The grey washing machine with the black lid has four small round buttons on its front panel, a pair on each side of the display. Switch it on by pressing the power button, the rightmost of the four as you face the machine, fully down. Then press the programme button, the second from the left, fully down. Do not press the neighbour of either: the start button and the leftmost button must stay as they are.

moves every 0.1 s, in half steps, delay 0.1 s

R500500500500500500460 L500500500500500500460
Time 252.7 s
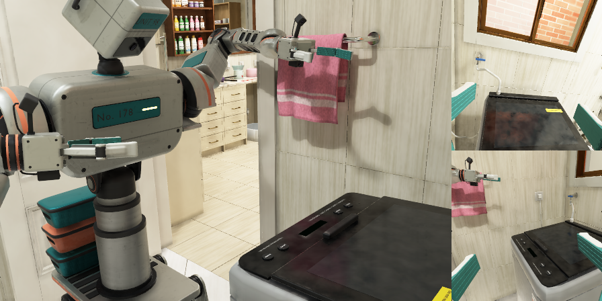C516 R452547434591509541542485410144e349612420 L573515530552514415415498448144e498504659

R512510502500504506460 L502510486503500503460
R532524506500510515460 L507528464511500505460
R560546510501518525460 L511554438520500510460
R588566512500524534460 L511580416529500515460e584456430
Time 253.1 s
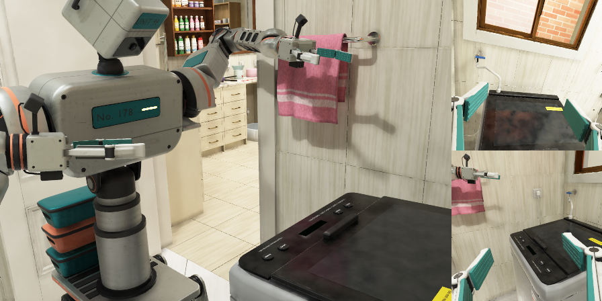C516 R456549435592514537539488409094e350611418 L574518526551519416415498448099e503503656

R606580516500528540460e551458449 L509602409534496519460e594448412
R614588516500528542460e577456446 L504618407535494521460e594446397
R616590517500530542460e597456450 L499630416537490524460e590448390
R618592517500530542460e614458456 L494638425537488524460e581446380
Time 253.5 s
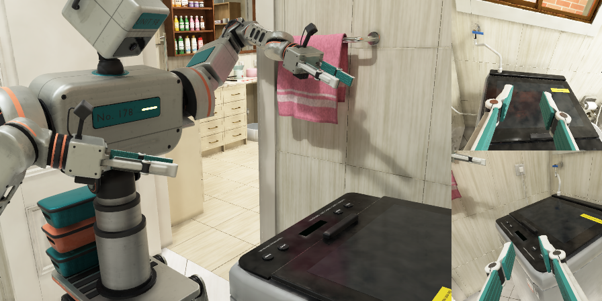C516 R473562438591533525528495404026e359604410 L575534512551539423417499445032e517494642

R618594517500530542500e626456465 L488644436536484526468e571446371
R616594517499530544500e637456475 L482648444534482525500e563446363
R616596519499530544500e637442477 L478650456534478527500e568466362
R616596519499530544500e632422474 L478652464533476529500e578496369
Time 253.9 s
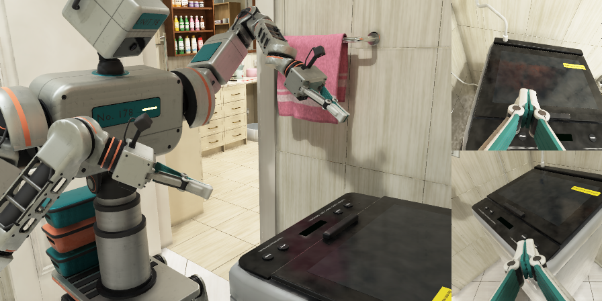C516 R491576440584553512514501401000e379598406 L573556503551559437422500437000e527486622

R614600518499530544500e628402472 L477652472531472528500e581518374
R610602515499530544500e626392478 L479650481529470530500e585540382
R603600511499530544500e626390491 L479640485527470529500e580554395
R590594507500530542500e622392504 L484624491523470528500e575566412
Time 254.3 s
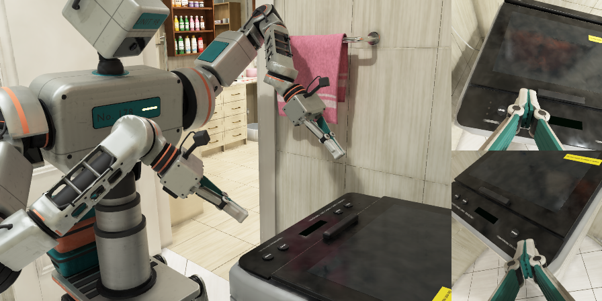C516 R508592443571571500498502400000e398583402 L570579499549575456433500426000e539490603

R574582504499528537500e607404512 L489604495518474524500e560560428
R558570501499522531500e585422516 L495582496513478519500e542546444
R538548499498516520500e559446514 L499556498509484513500
R521528498
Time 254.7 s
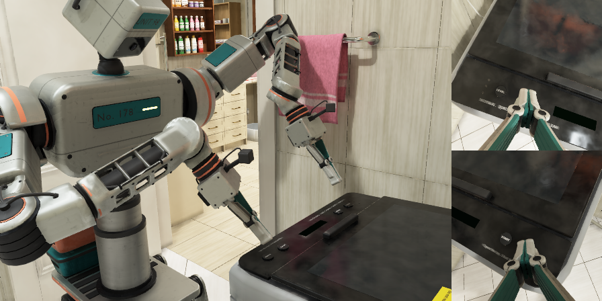C516 R518603443557582492485500401000e413571404 L569593499545584469443500418000e547498592

hold
L498504499
R500502500
hold
L500500500
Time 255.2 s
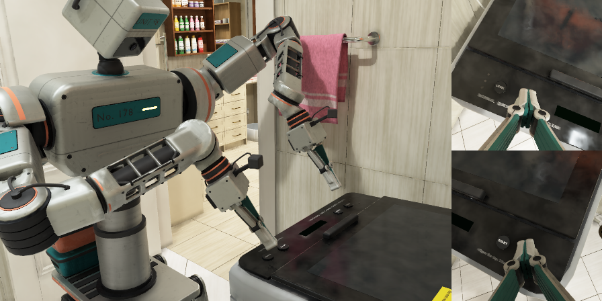C516 R519605443555583491484500401000e414569404 L569595498544585471445500417000e548498591

R500504500
R500508500
R499512498e497500497
R499514498e495498496
R499516498e495498496
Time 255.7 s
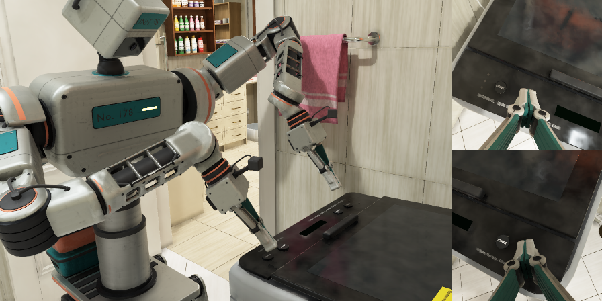C516 R519606443555583491483500401000e414569404 L569595499544585471445500417000e548499591

R500516500e497498497
R500516500e496500499
R500516500e496500499
R500516500e496500499
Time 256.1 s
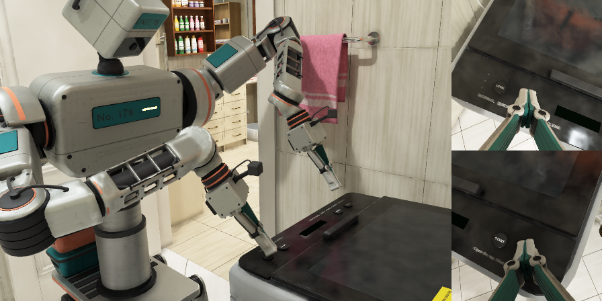C516 R519609443555583491484500401000e413569404 L569595499544585471445500417000e548498591

R500516500e497500497
R500518500e499500498
R500520500e499500498
R500500500500500500500e500500500
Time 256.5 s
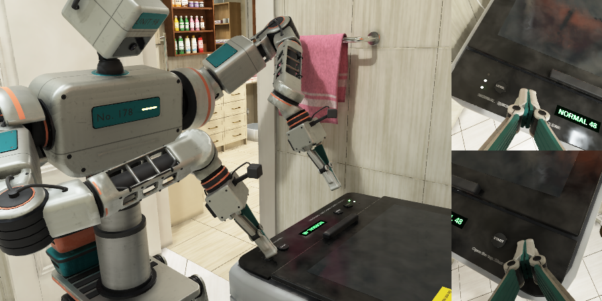C516 R519609443556582490484500401000e413568403 L569595499544585471445500417000e548499591

R500500500501500502500
hold
hold
R500502500500500500500
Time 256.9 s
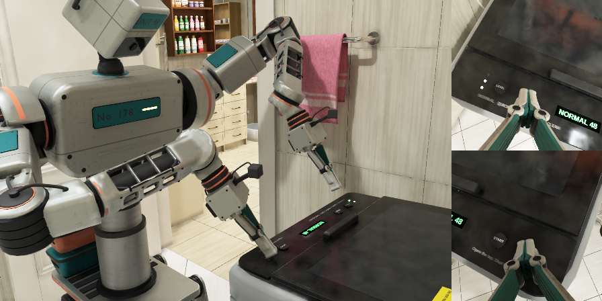C516 R519609443555583491484500401000e413568404 L569595499544585471445500417000e548499591

R500502500
hold
R500500500 L501502498
R500490500e501480496 L508516494e512518495
R500474500e502460492 L514532488e522536490
R494454500e502446488 L519548487e527546485
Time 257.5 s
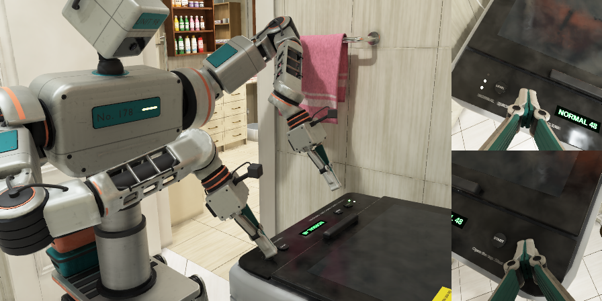C516 R519609443555583491484500401000e413567403 L569596498544585471445500417000e549500590

R487436502 L516558488
R485444502 L511556493
L506552495
L502546499
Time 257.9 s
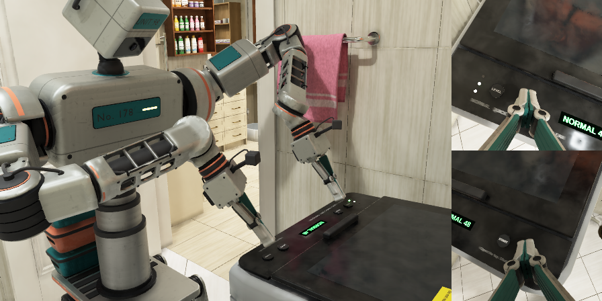C516 R517601443555583491484500401000e413559401 L572604496544585471445500417000e552506587

L500542500
L500532500
L499522502
hold
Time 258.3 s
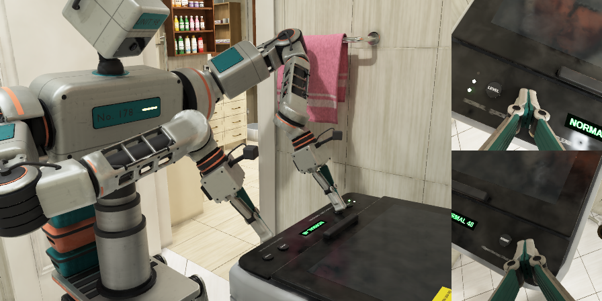C516 R517599443555583491484500401000e413559401 L572609496544585471445500417000e553509586

L499510502
L499494502
L499474502
L494448505
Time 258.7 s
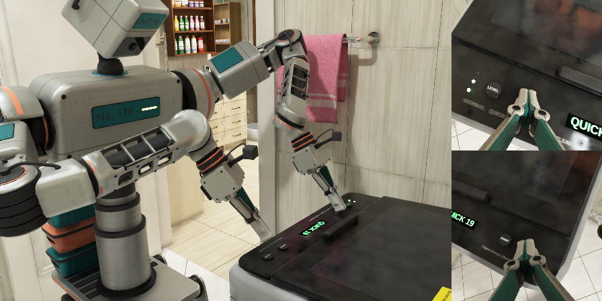C516 R517600443555583491484500401000e413559401 L572609496544585470445500417000e553508586

L488428507
L488438507
hold
L497486503
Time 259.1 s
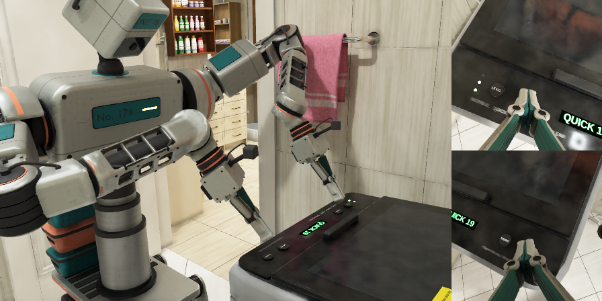C516 R517599443555583491484500401000e413559401 L570600497544585470445500417000e551504590

hold
hold
hold
R484482504500500500540 L487484509500500500540
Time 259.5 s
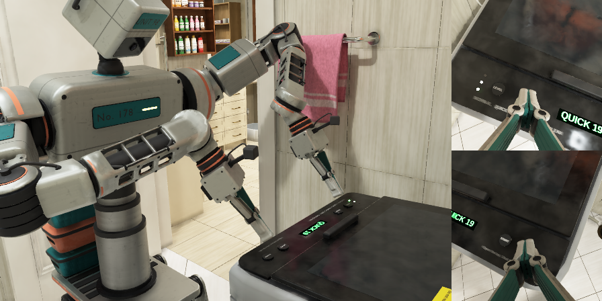C516 R517600443555583491484500401000e413559401 L570599497544585471445500417000e550503590

R469464505500500500540 L474464517500500500540
R447438509500500500540 L456440528500500500540
R434424511500500500540 L443424537500500500540
R428418511499500502540 L440418540500500500540
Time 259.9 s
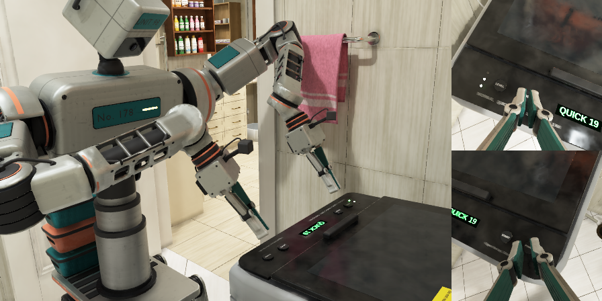C516 R512594444556583491484500401040e410555399 L566594500544585470445500417029e548500595

R429420512501500502540 L440420540500500500540
R436428510501500502540 L447428536502500501540
R447442509501500502540 L455442530502500501540
R465462504499500502540 L471464518502500501540
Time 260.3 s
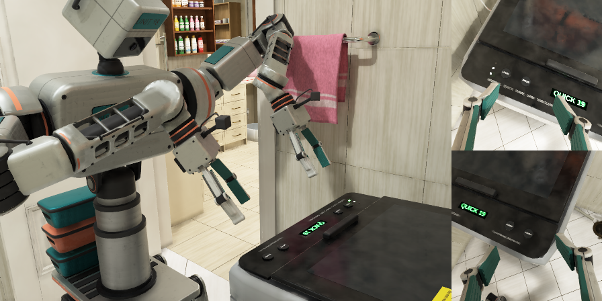C516 R502582446555583491484500401102e404547396 L557582506544585470444500417099e542494603

R482480503499500502533 L484482510502500501536
hold
R498498499500500500500
R500500500 L500498500
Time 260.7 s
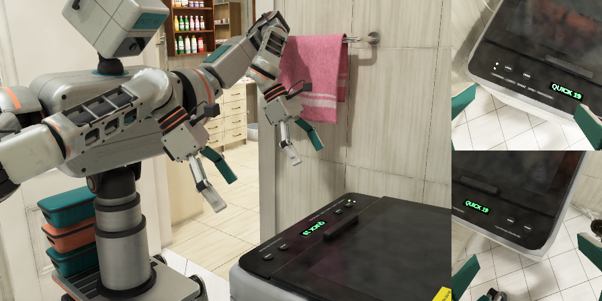C516 R499578446555583491483500401144e404545396 L555578508544585471444500417144e541493605

hold
hold
hold
hold
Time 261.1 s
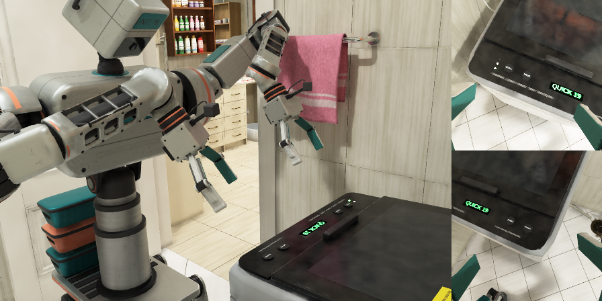C516 R499578446555583491484500401144e403545396 L555578508544585471444500417144e541493605

hold
hold
hold
hold
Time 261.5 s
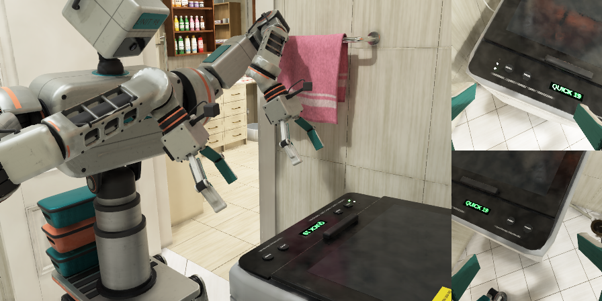C516 R499578446555583491484500401144e404545396 L555578508544585471445500417144e541493605

hold
hold
hold
hold
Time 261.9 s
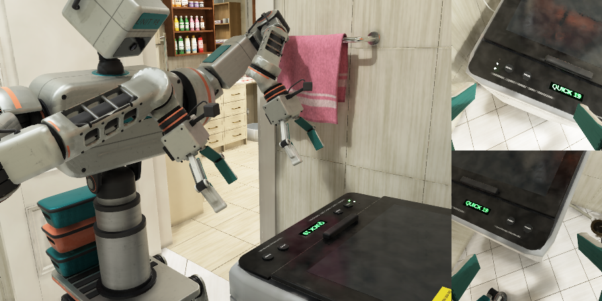C516 R499578446555583491484500401144e404545396 L555578508544585471445500417144e541493604

done
